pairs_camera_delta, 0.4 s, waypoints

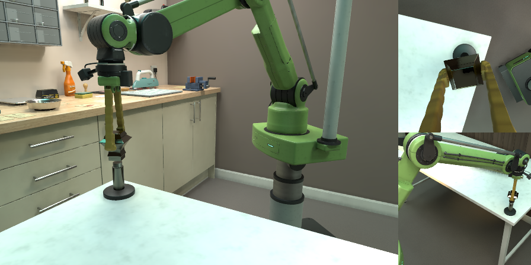R -206 20 705, -1 97 24, 8 -23 97, 61. Camera 332, 1 -97 -24

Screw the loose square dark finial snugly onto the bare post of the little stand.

position x=+1 y=+7 z=+2 grip=-15
